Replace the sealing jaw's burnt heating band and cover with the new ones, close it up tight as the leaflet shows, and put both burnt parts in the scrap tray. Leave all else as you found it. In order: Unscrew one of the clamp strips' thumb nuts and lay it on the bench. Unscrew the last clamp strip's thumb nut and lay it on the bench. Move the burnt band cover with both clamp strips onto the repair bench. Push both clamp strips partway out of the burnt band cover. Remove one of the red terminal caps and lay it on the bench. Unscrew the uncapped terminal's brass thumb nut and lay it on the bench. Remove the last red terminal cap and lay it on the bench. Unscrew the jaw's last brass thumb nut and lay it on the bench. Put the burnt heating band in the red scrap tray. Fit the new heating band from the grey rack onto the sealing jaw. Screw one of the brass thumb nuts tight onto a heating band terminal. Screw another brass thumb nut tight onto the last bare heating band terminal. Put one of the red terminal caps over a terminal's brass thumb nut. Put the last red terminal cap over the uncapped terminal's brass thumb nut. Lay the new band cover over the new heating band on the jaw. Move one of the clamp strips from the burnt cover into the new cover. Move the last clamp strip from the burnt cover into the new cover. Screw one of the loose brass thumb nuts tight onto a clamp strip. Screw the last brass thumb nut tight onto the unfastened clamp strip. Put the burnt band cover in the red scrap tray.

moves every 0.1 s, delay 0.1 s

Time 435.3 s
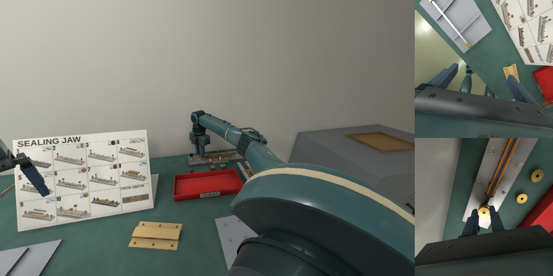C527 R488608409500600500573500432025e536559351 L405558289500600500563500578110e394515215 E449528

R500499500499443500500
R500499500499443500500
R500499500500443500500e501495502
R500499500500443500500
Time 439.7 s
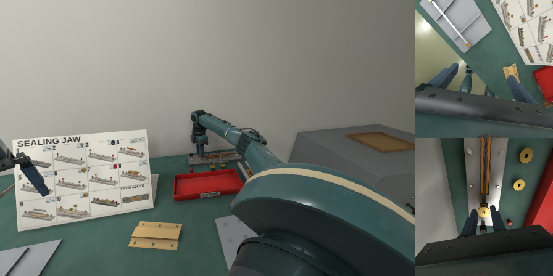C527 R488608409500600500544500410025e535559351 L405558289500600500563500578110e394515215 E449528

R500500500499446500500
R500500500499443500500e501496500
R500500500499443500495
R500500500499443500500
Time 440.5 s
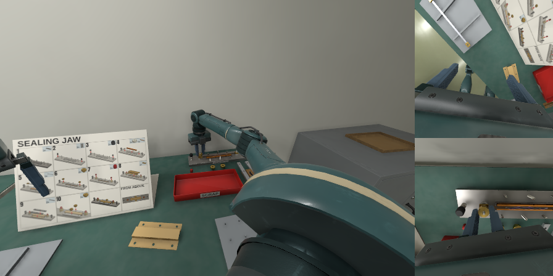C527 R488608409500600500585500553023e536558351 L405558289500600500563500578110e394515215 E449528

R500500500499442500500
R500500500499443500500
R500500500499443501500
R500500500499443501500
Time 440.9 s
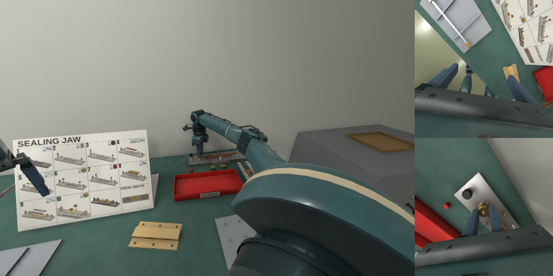C527 R488608409500600500513500599023e536557351 L405558289500600500563500578110e394515215 E449528

R500500500499443500500e500495501
R500500500499443500500
R500500500499442500500
R500500500499446500500
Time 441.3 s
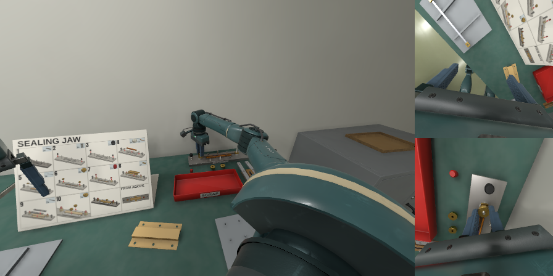C527 R488608409500600500432500574023e537555352 L405558289500600500563500578110e394515215 E449528

R500498500500467500500
R500496500500489500500
hold
hold
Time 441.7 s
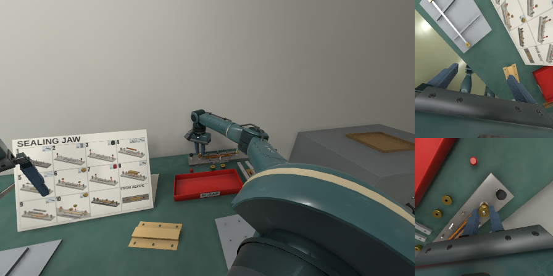C527 R488607409500600500409500540023e537555351 L405558289500600500563500578110e394515215 E449528

R500496500500525500510
R500497500500549500509
R500500499500556499500
R500503499501557499500e501500500
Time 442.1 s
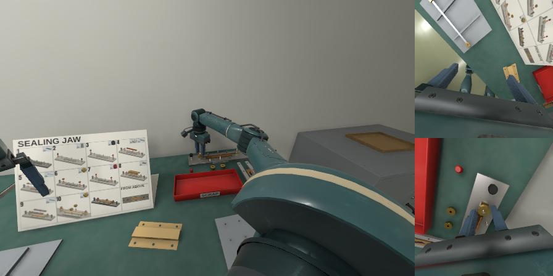C527 R488607409500600500438500578032e536556352 L405558289500600500563500578110e394515215 E449528

R500502500501557499500
R500501500500557500500
R500502500500557500500
R500501500501557500500
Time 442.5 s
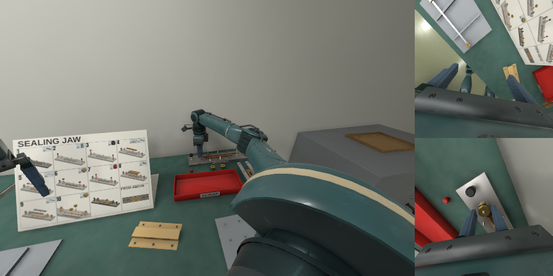C527 R488607409500600500520500598032e536556352 L405558289500600500563500578110e394515215 E449528

R500501499501557500500
R500501500500557500500e500499500
R500501500500557500500
R500500500501557500500
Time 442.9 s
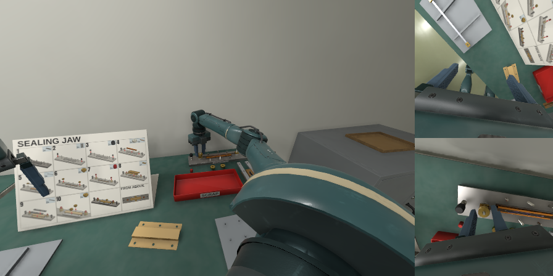C527 R488608409500600500588500547032e536557351 L405558289500600500563500578110e394515215 E449528

R500500500501557500500
R500499500500557500500
R500500499500557500500
R500501500501557500500e500500501
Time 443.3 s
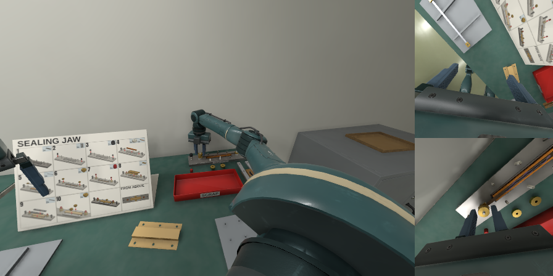C527 R488607409500600500596500472032e536558351 L405558289500600500563500578110e394515215 E449528

R500500500501557500500
R500499501500549500486
R500500500500508500500
R500500500500465500500
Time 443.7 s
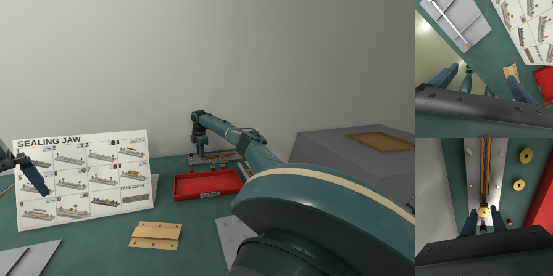C527 R488608409500600500544500410026e536559351 L405558289500600500563500578110e394515215 E449528

R500500500499446500500
R500500500499443500500
R500500500500443500500
R500500500500442500500e502496501
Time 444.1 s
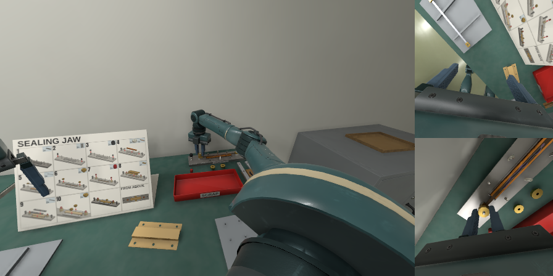C527 R488608409500600500595500469024e535558351 L405558289500600500563500578110e394515215 E449528

R500500500499443500500
R500500500499443500500
R500500500499443500500
R500500500499443500500
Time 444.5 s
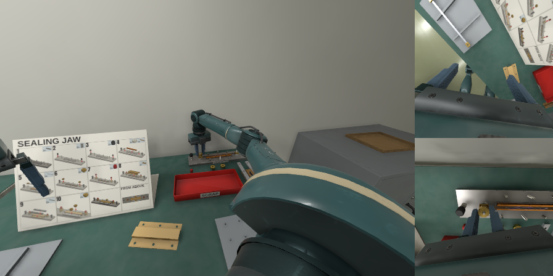C527 R488608409500600500584500554024e536557351 L405558289500600500563500578110e394515215 E449528

R500500500499443500500
R500500500500443500500e502495501
R500500500500443500500
R500500500499443500500
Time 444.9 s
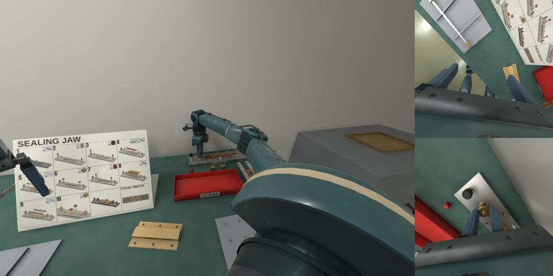C527 R488608409500600500513500599024e536556351 L405558289500600500563500578110e394515215 E449528

R500500500499443500500
R500500500499443500500
R500500500499443501500
R500499500499447501500
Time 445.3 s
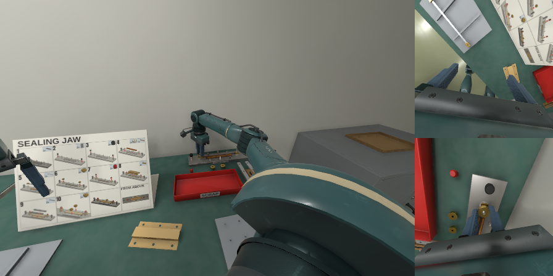C527 R488608409500600500432500573024e536556352 L405558289500600500563500578110e394515215 E449528

R500497500500467500500
R500496500
R500497500
hold
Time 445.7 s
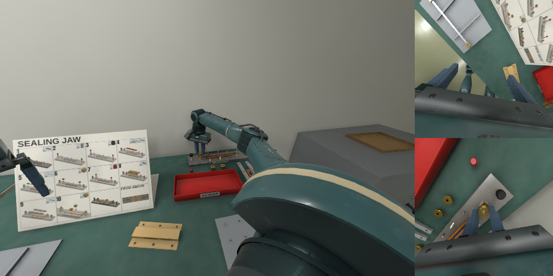C527 R488607409500600500409500541024e536556352 L405558289500600500563500578110e394515215 E449528

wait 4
R500501500
hold
hold
hold
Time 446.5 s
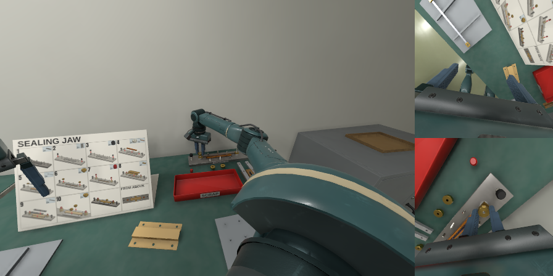C527 R488607409500600500409500541024e536556352 L405558289500600500563500578110e394515215 E449528

R500491500
R500481499500502500500
R500471498500514500500e502488501
R501464495500529500500e505484501
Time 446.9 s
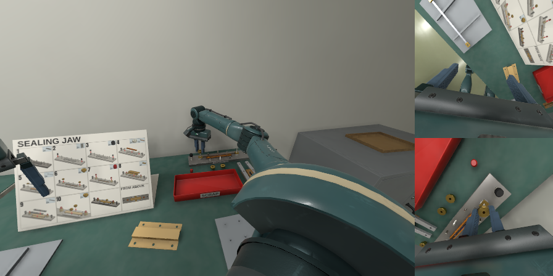C527 R488601409500600500411500545024e537554352 L405558289500600500563500578110e394515215 E449528

R503465482500540500500e517488499
R505472469500546500500e526496497
R506498465500549500500e531503494
R506529467500551500500
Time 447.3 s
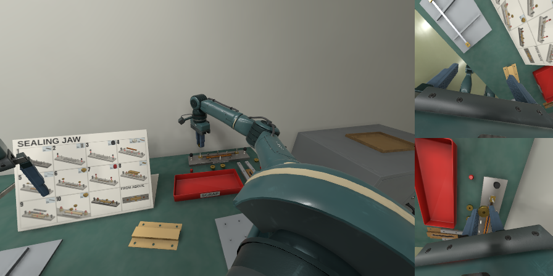C527 R490588400499600501454499589024e544549351 L405558289500600500563500578110e394515215 E449528

R504547475499551500500
R503552484499549500500
R501545491500541500500
R501532496500529501500
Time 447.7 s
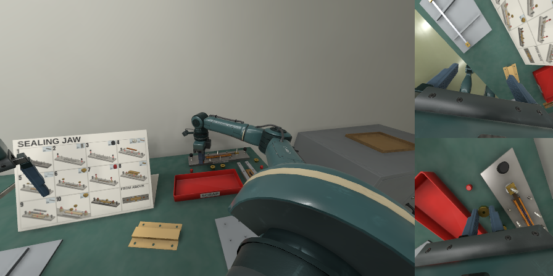C527 R491608390501600500528500596024e554554349 L405558289500600500563500578110e394515215 E449528

R500520498500518501500
R501512500500511500500
R500507500500506500500
R500505500
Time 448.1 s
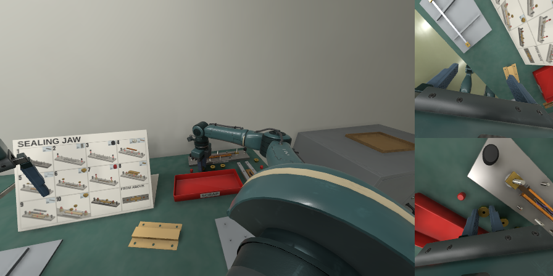C527 R492616389500600500551500586024e554557348 L405558289500600500563500578110e394515215 E449528

hold
hold
R500502500500499500510
hold
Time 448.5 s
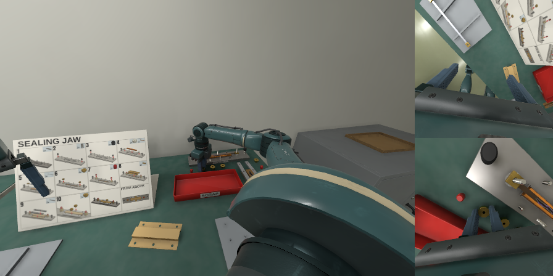C527 R492617389500600500552500585024e554557348 L405558289500600500563500578110e394515215 E449528

hold
hold
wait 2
R500491500500498500493
R499481502500493500500
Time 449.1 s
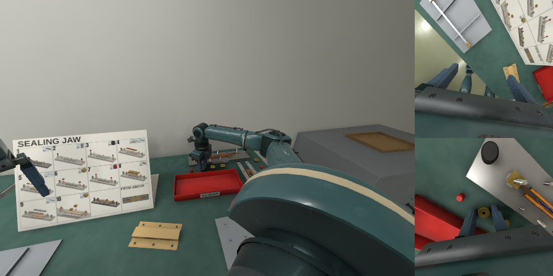C527 R492617389500600500551500586034e554557348 L405558289500600500563500578110e394515215 E449528

R498471512500481500500
R496466524500468500500
R494472535500463499500
R493483541500464499500
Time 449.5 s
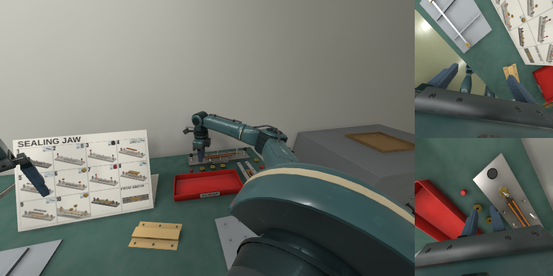C527 R490604397499600500518500598027e551555349 L405558289500600500563500578110e394515215 E449528

R494497533500471500500
R497506520500481500500
R499506509501491499500
R500502503
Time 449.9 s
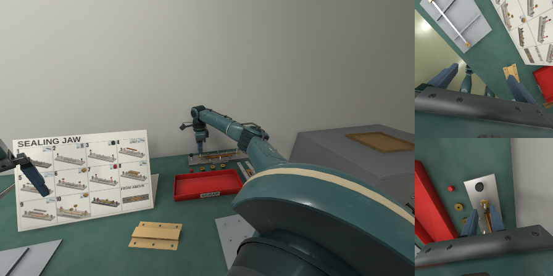C527 R488603409500600499480501598027e537555352 L405558289500600500563500578110e394515215 E449528

hold
R500500500500500500500
hold
hold
R500506500
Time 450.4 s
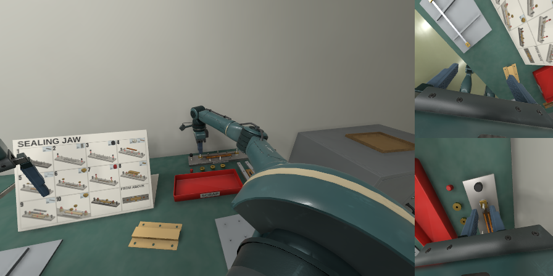C527 R488603409501600500479500598027e536555352 L405558289500600500563500578110e394515215 E449528

R500512500500500501500
R499516500
R500517500e502502499
R500514500
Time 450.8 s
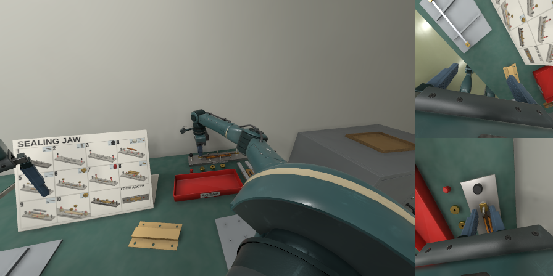C527 R488608409500600500479500598027e536556351 L405558289500600500563500578110e394515215 E449528

R500509500
R500505500
R500503500
hold
